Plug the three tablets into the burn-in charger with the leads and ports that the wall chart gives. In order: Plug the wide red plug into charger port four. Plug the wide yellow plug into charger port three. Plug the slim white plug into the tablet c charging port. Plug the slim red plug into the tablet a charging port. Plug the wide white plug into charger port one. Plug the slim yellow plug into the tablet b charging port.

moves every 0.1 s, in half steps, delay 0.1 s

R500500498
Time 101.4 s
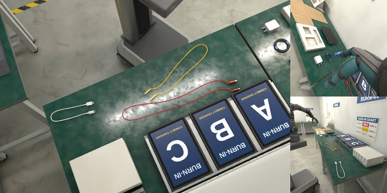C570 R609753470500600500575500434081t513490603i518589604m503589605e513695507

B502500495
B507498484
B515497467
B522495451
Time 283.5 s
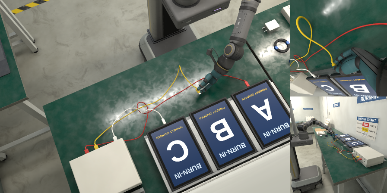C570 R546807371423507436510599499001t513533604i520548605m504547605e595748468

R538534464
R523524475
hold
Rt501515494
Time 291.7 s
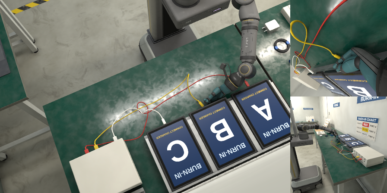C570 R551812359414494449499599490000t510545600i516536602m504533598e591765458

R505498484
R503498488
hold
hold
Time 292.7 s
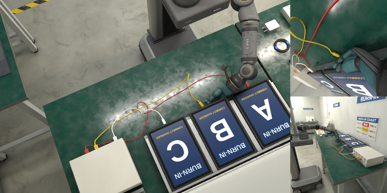C570 R551811360415494448499599490000t512546599i518536602m504533598e591765459

R477440547t501471506i503527504m501531507e527458550
R482434539t501465506i502528504
R487448527i503524503
Ri500514500m501519504
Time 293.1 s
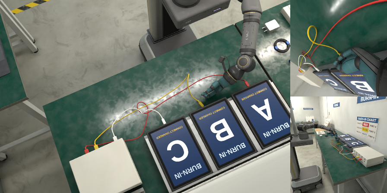C570 R548803366415494448499599490019t513526604i520559606m505556604e595758466

R496486506
Rm500504500
hold
hold
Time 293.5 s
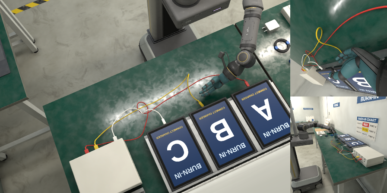C570 R548801368415494448499599490043t513512604i520567605m506568606e595757467

B500499500
B500491500
B501477500
B502460500
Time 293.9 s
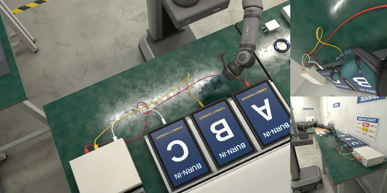C570 R545800366415493448499599490044t513511604i520567605m505568605e592757465

B503448500
B503442500
B503442500
B503449500
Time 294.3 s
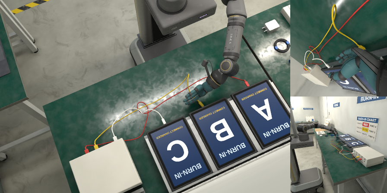C570 R525801356414494449499599490044t513511604i520567605m505568605e573757456

B502461500
B501478500
hold
hold
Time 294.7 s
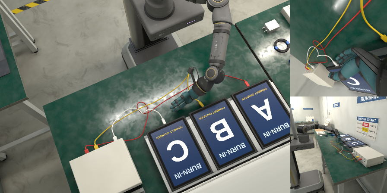C570 R515801351414494449499599490044t513511604i520567605m505568605e563757451

hold
hold
hold
Rt500499500i500502500m500499500
